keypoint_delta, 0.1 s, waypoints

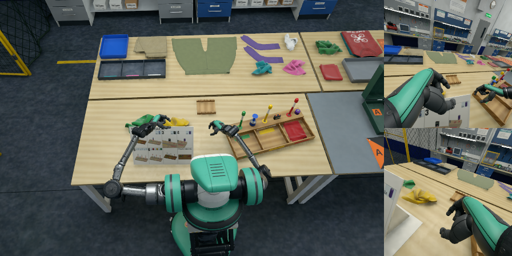R 132 1547 956, -46 89 1, -21 -11 97, 21, tips 15 22 124, 15 72 125, 7 44 74, -10 40 66, -21 39 60. L -137 1357 890, 76 64 11, 5 11 -99, 17, tips 15 -25 124, 15 -69 126, 6 -43 74, -10 -41 66, -21 -39 59. Base. Camera 1725, 0 84 53, 100 0 0

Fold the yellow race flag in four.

R495524538493498504493494513t500498500i500501500m500500499r500500500l500500499 L501500500499501496499500505t500501500i500500500m500500500l500500500 B500500500
